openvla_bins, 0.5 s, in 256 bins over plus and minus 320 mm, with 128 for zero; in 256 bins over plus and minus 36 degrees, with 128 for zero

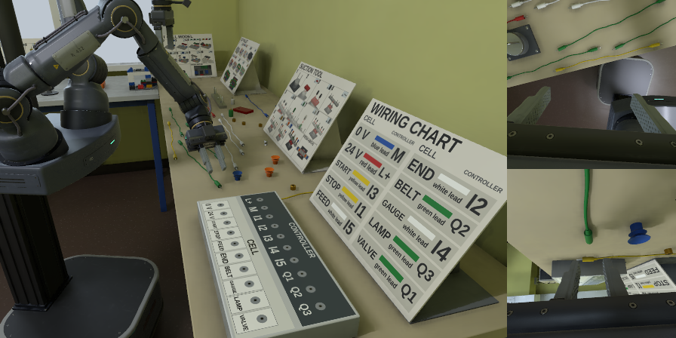R -104 -6 1034, 35 87 -35, 89 -19 41, 30. L -310 -432 1305, 0 91 42, -8 42 -90, 110. Base. Camera 1267, 0 -91 -42

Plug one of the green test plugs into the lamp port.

127 139 132 128 130 129 70 128 128 128 128 128 128 255 128 128 128
